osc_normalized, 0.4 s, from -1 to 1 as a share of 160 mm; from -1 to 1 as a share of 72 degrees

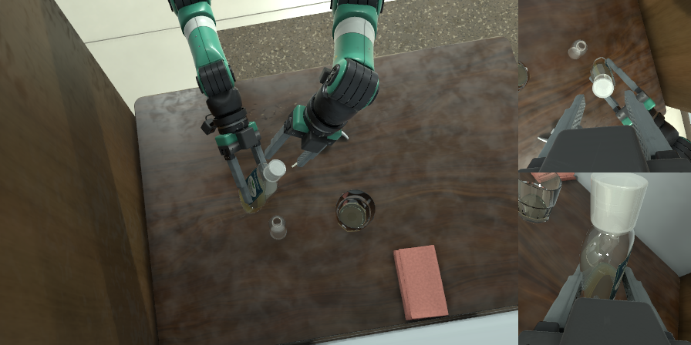R 518 -110 96, 84 18 -51, 43 -80 43, 48. L 500 -47 236, 9 -44 -90, -26 -88 40, 54. Camera 829 -91 1245, -29 -1 -96, 16 99 -6

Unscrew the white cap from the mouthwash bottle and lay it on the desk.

[0.040, -0.029, -0.037, -0.005, 0.009, 0.105, 0.04, 0.041, -0.105, -0.206, 0.008, -0.037, 0.012, -0.35]
